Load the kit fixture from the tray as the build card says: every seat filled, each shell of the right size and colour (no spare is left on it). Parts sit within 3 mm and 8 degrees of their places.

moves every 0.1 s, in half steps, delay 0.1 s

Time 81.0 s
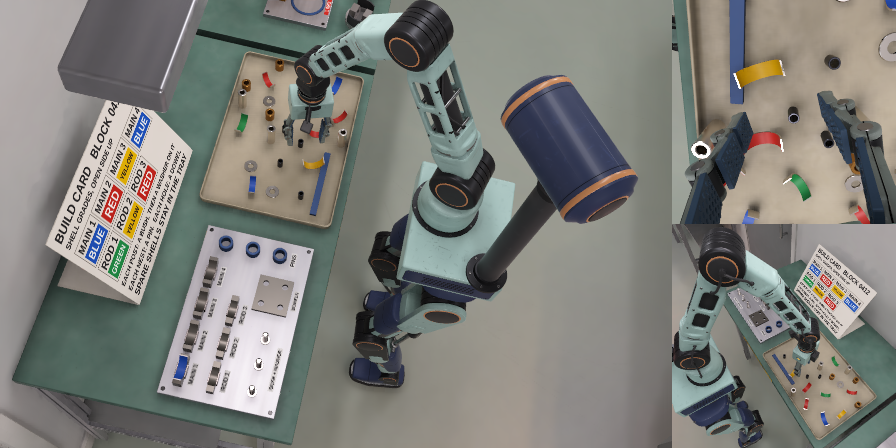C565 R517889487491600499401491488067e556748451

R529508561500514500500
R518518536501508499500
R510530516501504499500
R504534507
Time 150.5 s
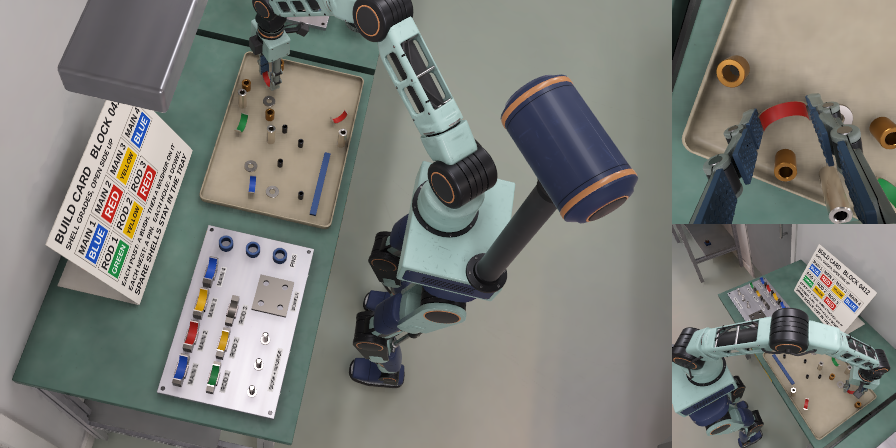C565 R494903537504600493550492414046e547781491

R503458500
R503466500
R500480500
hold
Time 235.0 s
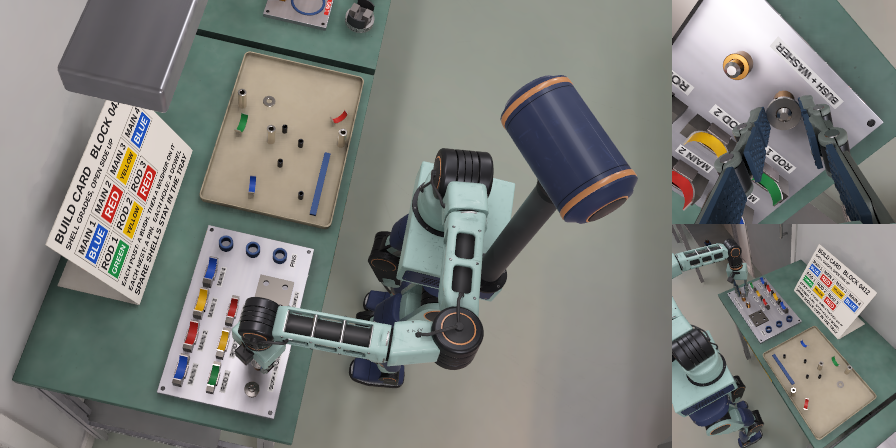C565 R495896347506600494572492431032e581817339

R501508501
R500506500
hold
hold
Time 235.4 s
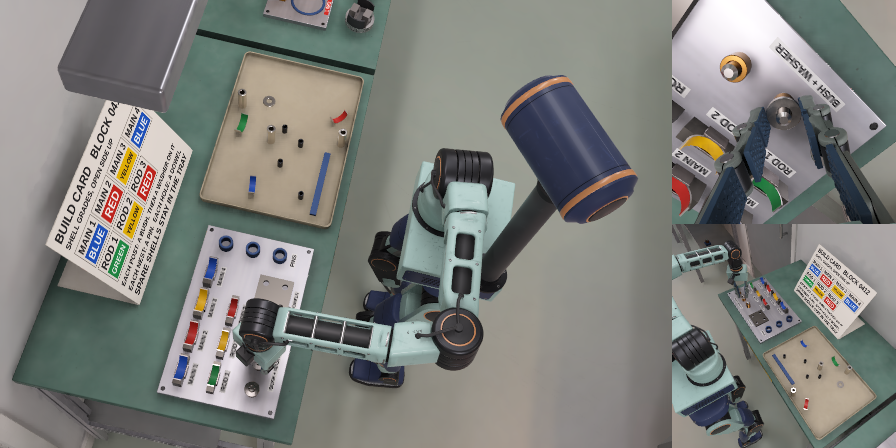C565 R495897347506600494572492431032e581817339

R500504500501500499514
R500504500501500499513
R500504500500500500500
hold
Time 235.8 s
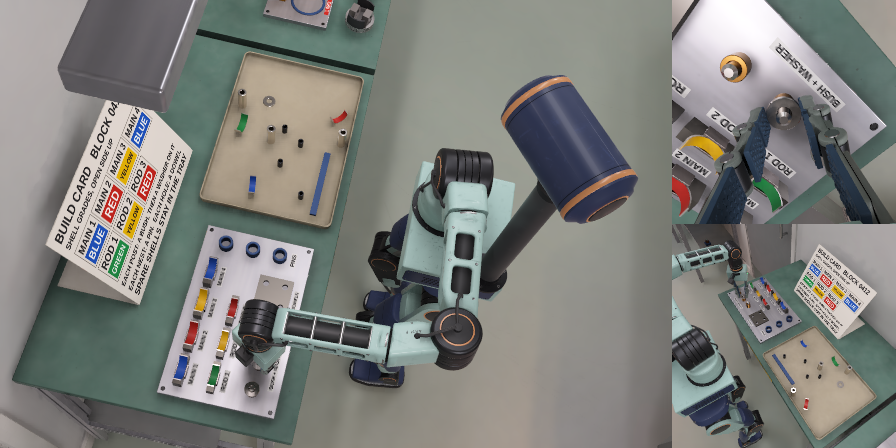C565 R495897347506600495572492431032e580817339

hold
hold
hold
hold
hold
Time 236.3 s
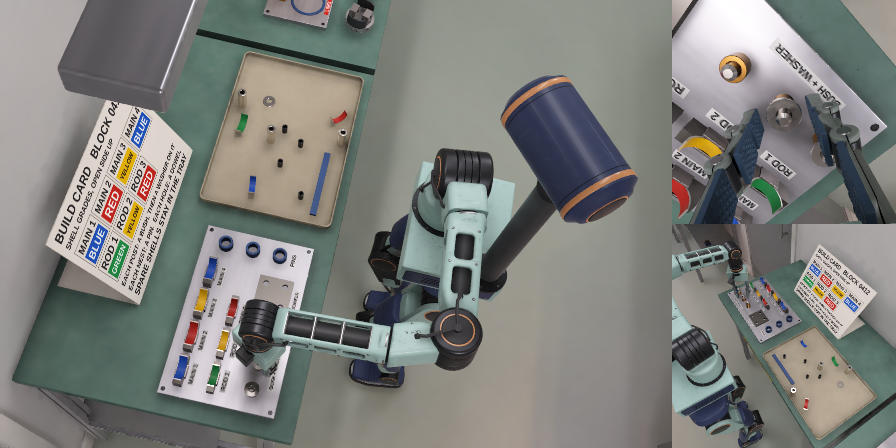C565 R495898347506600495572492431045e581817339

hold
R500486500
R501470501
R501458507
R498452518500502500500
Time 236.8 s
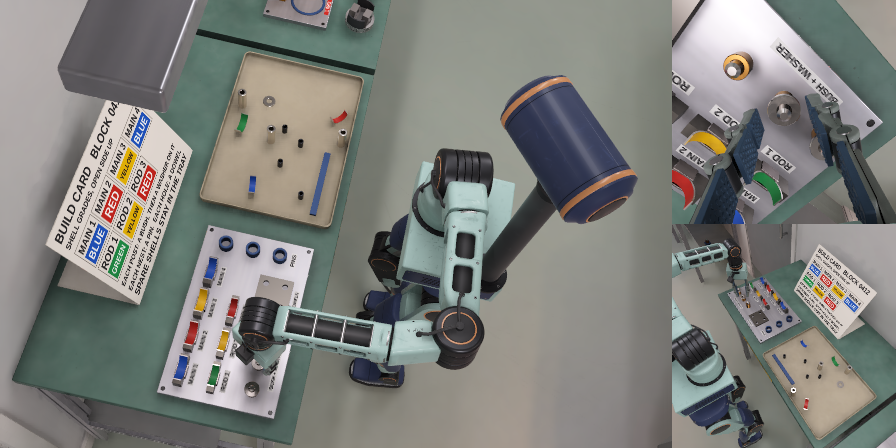C565 R495893347506600494572492431045e581816339

R498462541500504500500e497482503
R500476564500506500500e491490503
R503494583501506499500e482494504
R500502600501508499500e474494505
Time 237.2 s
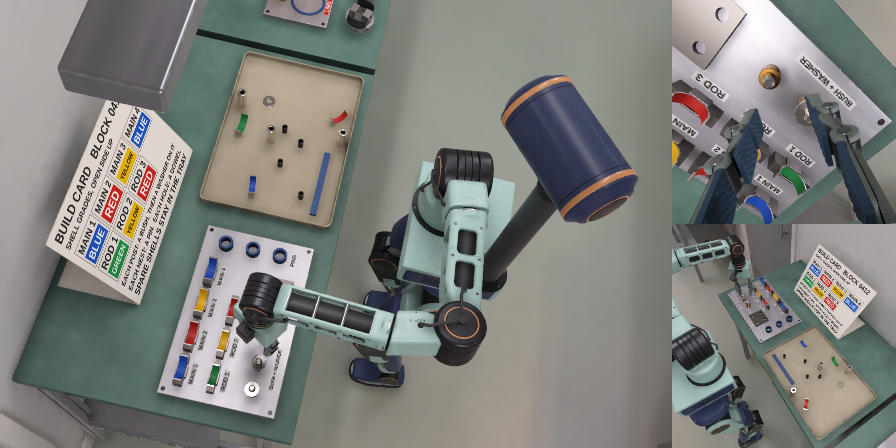C565 R495886357506600494570492429045e580811340

R497502609500510500500e467494507
R498498610500510500500e457492511
R498496610501510499500e452492513
R500498606501508499500e450492515
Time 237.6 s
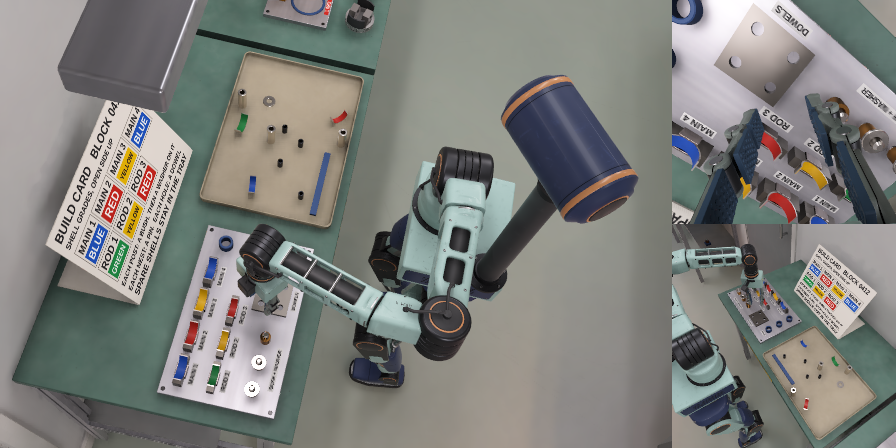C565 R495887381505600493564491424045e573810341

R498500607503508500500e443496519
R495502607503510500500e436500523
R497502606501510499500e432500527
R498498605500510500500e433494531
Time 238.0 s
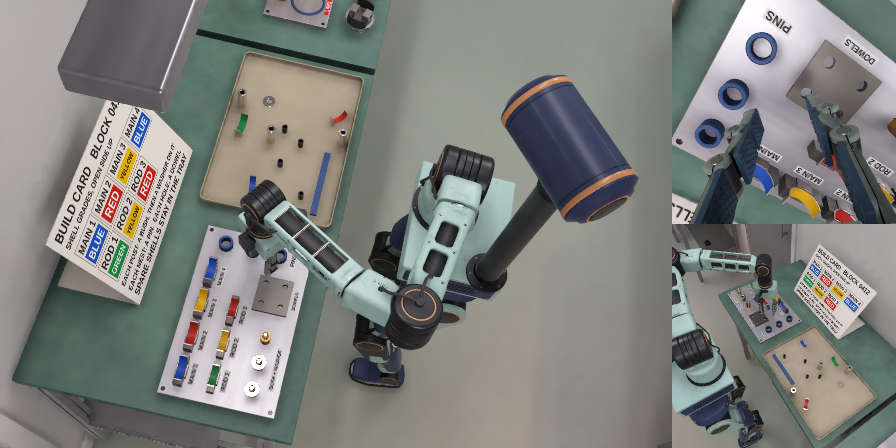C565 R494887404505600493559491420045e560808346

R498496605501510501500e431492539
R498498607503508500500e429496544
R500500609503508500500e426498553
R503504609500510500500e426496558
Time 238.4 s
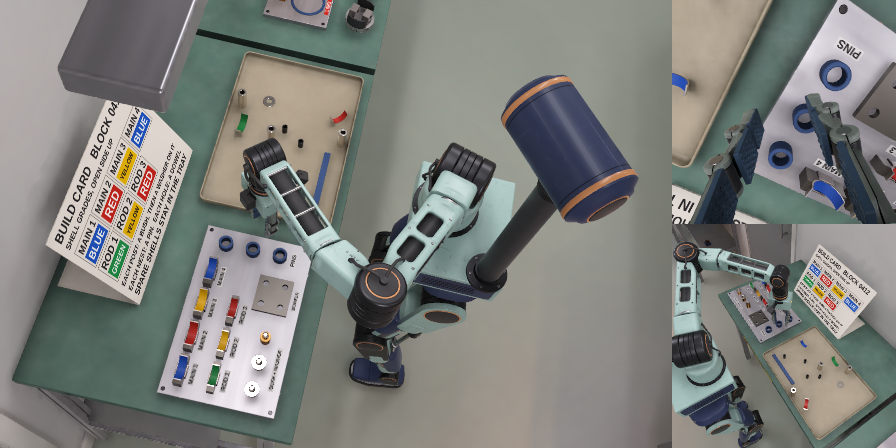C565 R494886427505600493553491416045e544807355

R504502608500510500500e427498562
R501500608503510500500e431502567
R498500607503508500500e435502571
R498502610501508501500e435504582
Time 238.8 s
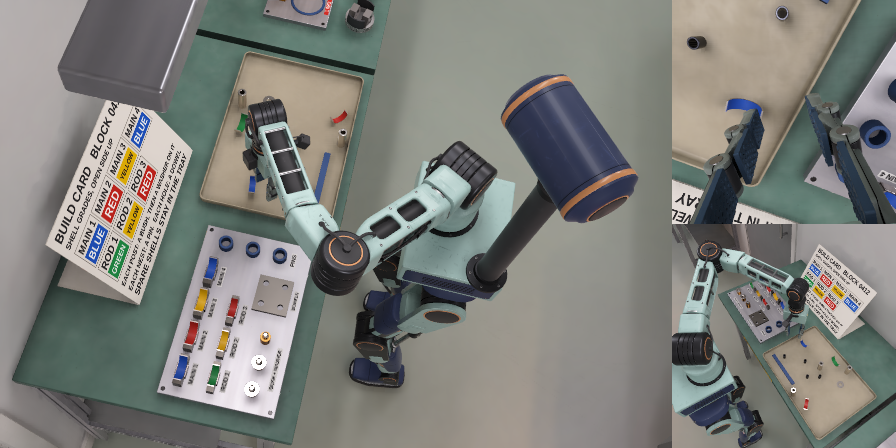C565 R495886451504600492547491412045e528806369

R498500610501510501500e441502588
R500500612501510501500e446502591
R500498609501510501500e453504593
R500498612503510500500e459504596
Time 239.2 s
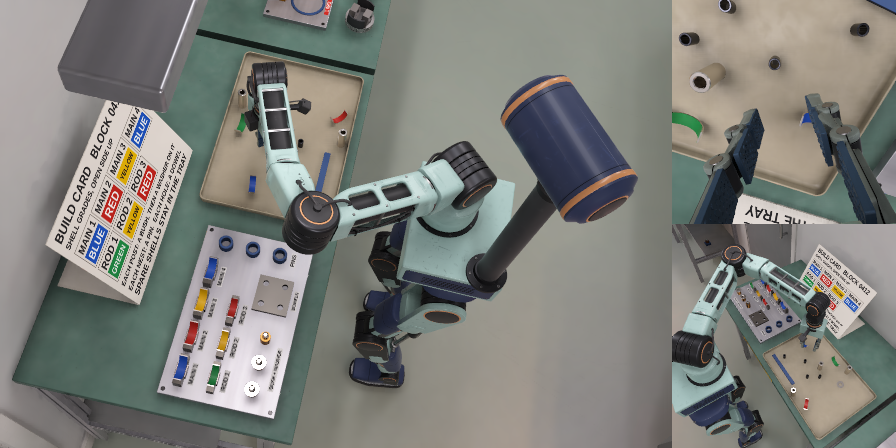C565 R494887475503600492541491409045e515806388

R500500609503508500500e466506597
R498500605501508501500e473506596
R497500606501510501500e477512600
R497498609501510501500
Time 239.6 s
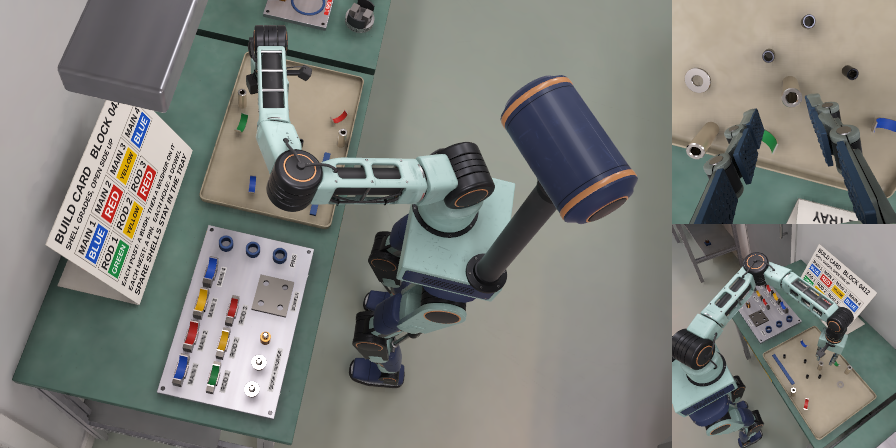C565 R494886498503600492535491407045e507807410

R498500599501508501500
R500504586501508501500
R500518566501506501500
R499534545501504501500
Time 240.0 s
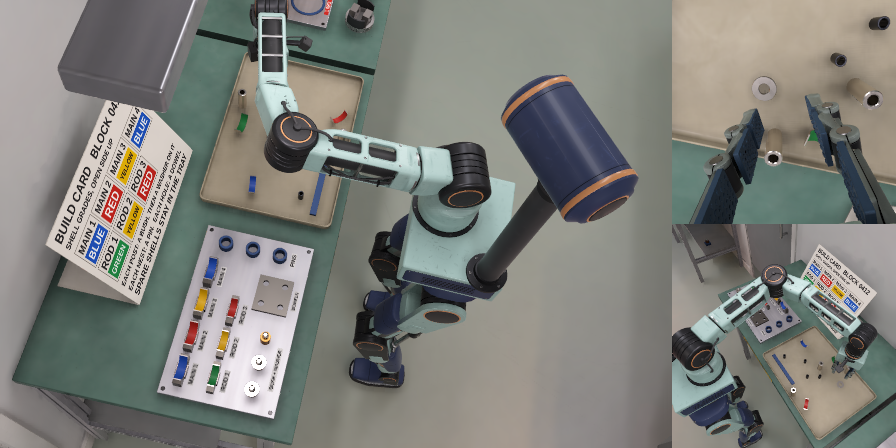C565 R494887519503600491529491405045e505809432

R500550523e497532517
R501556507e496534501
R503550500e496530496
R500536500
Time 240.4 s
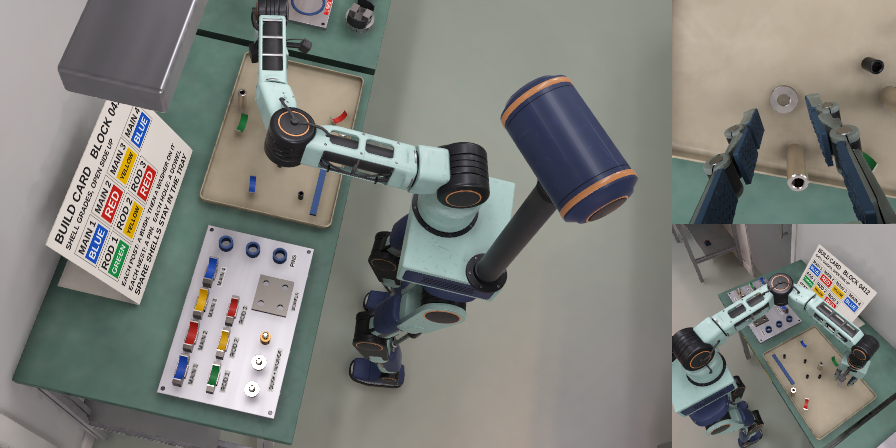C565 R494898523502600491528491404045e505815438

R500520500
hold
hold
hold
R500514500
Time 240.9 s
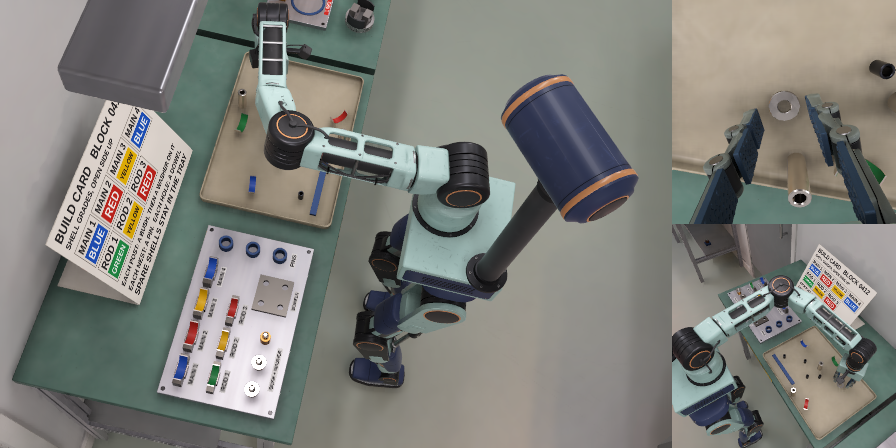C565 R494901523502600492528491404045e504818438

R500528497
R500530497
R500524497
R499516499
